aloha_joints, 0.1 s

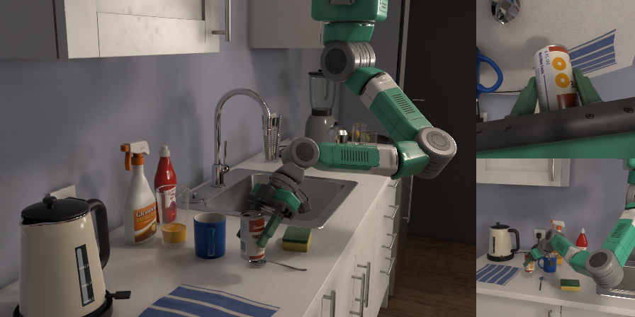R joints -68 54 106 120 -26 -60 -37, 501 -82 97, 63 -27 -73, 40 92 1, 53. Torso joints 380. Camera 1454 313 515, -89 -40 -23, -41 91 0
[-1.179, 0.938, 1.845, 2.097, -0.455, -1.049, -0.647, 0.48, 0.380]

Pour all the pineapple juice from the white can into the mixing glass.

[-1.105, 1.011, 1.801, 2.127, -0.566, -1.058, -0.570, 0.42, 0.380]
